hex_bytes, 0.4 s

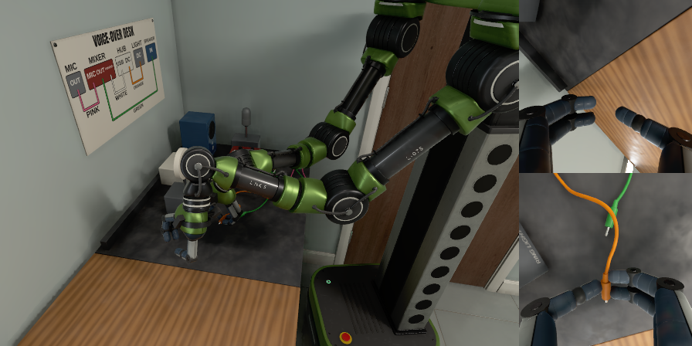R -97 648 730, 3 100 5, 90 0 -44, 7, tips 0 -12 128, 12 11 130, -12 12 130. L -198 565 539, -49 86 10, 53 39 -76, 24, tips 0 21 129, 12 -20 131, -12 -20 131. Base. Camera 688, 1 54 84, 100 -2 0

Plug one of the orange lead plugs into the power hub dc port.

ABB77E7F5809756AB7FFF800800800800800800800800800800800800800800800D03800800800800800800800800800800800800
